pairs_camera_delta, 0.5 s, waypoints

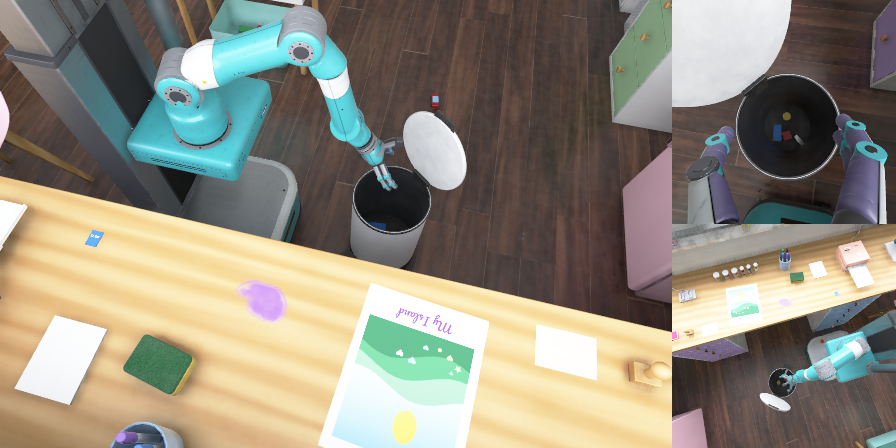R 154 -155 1228, 56 40 72, -5 89 -46, 102, tips 0 -59 122, 10 58 123, -10 58 123. Camera 1516, 0 -46 -89

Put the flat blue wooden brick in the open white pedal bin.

position x=-1 y=-1 z=-2 rotation rx=+0.0 ry=-0.2 rz=+0.1 grip=-1 thumb thumb_x=+0 thumb_y=+1 thumb_z=+0 index index_x=+0 index_y=+0 index_z=+0 middle middle_x=+0 middle_y=+0 middle_z=+0
